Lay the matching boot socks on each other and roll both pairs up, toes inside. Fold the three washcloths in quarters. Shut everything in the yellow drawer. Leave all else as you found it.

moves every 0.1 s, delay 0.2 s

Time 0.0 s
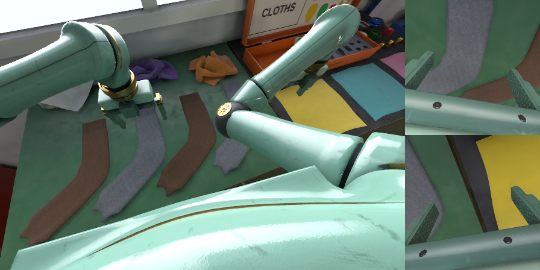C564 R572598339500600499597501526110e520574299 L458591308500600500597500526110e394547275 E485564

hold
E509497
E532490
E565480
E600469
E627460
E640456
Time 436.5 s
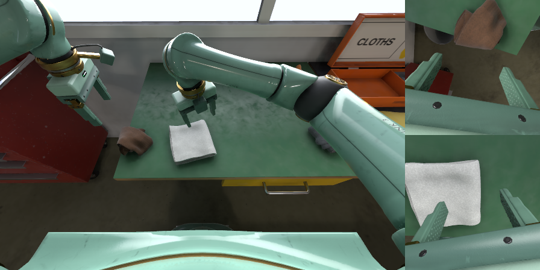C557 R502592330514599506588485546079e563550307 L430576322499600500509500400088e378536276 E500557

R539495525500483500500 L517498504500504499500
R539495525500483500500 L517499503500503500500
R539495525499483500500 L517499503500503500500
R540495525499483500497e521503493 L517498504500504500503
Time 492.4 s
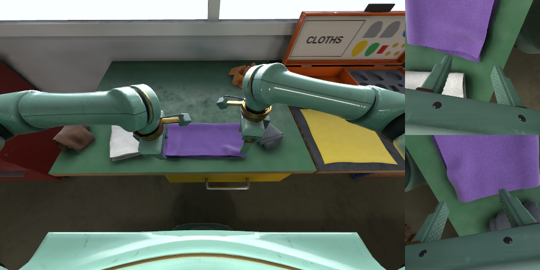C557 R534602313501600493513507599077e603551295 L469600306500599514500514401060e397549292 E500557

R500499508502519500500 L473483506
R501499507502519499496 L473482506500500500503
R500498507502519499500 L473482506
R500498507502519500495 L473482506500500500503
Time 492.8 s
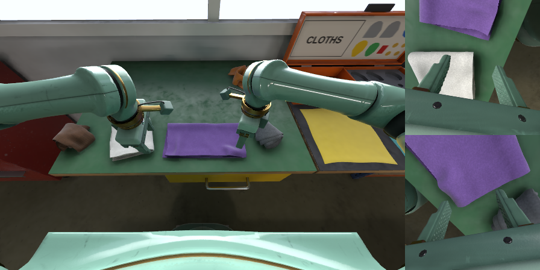C557 R534601316500600496540504591068e603549295 L458592308499599513500513401065e388544287 E500557

R500499507501519500500 L473484506
R501500506501520500500e499500500 L473487507499499501500
R500501505501519501500 L472490508498497501500
R500501503500519502497 L471491509497496500503
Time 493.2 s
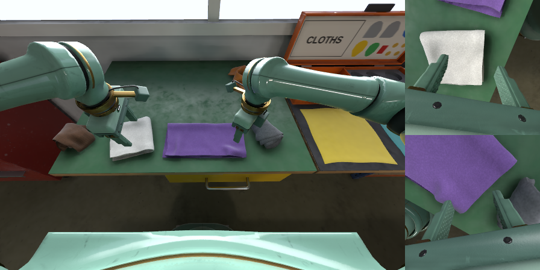C557 R534601319500600498564502577059e603547296 L447585311500599513500513401071e380539278 E500557

R500502502499519503500 L471491508497496500500
R500502502499519503500 L471491508497496500500
R501502502499519503500 L471491509497496500500
R501501502499519503496 L471492509497496500504
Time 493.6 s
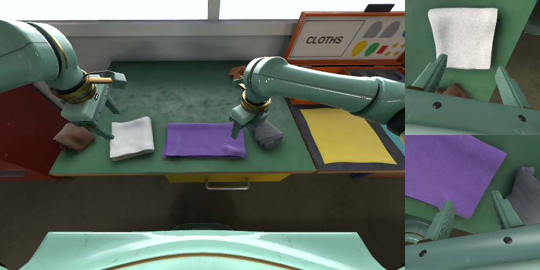C557 R534602321497600499583503556056e603547295 L435581314499600510505510401074e375537271 E500557

R501501501499519503500 L471492509497496500500
R501501501499519503500 L471492509497496500500
R501501502499519503500 L470491509497495500500
R500502502499518503497 L471491508497495500500
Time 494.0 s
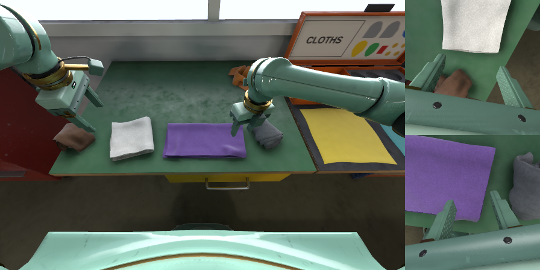C557 R534603322492600498595508530052e605547294 L423578318499600505510505401078e372535266 E500557

R500502501499515503507 L476492506498497500500
R501501500499510502500 L484495503498498500505
R501499500500505501500 L492497501
L498499500500500501497
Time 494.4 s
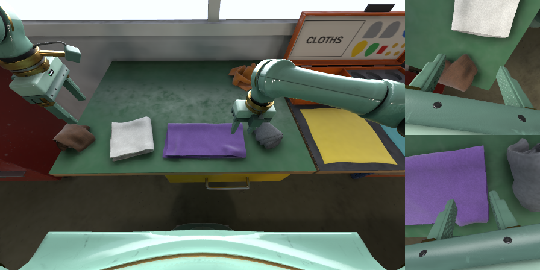C557 R534603323488599499599512507049e607547293 L412575321500600501516501401078e370533263 E500557

hold
R500500500
hold
hold
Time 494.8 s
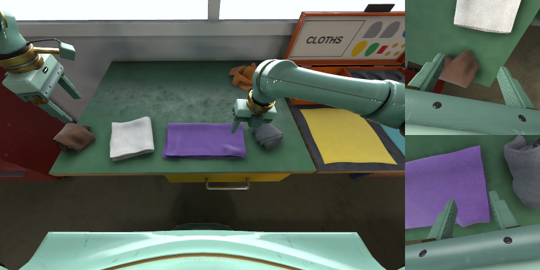C557 R535603323487599500599513500049e607547293 L409574322499600500517500401080e370533263 E500557

hold
R500505499
R499512500500501500500
R498520500499502500500
R498525499
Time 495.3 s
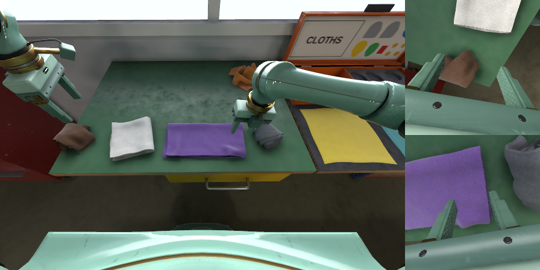C557 R535605323487599500599513500049e607548293 L409574322499600500517500401080e370533263 E500557

R499522499500501500500
R499515499
R500507499
hold
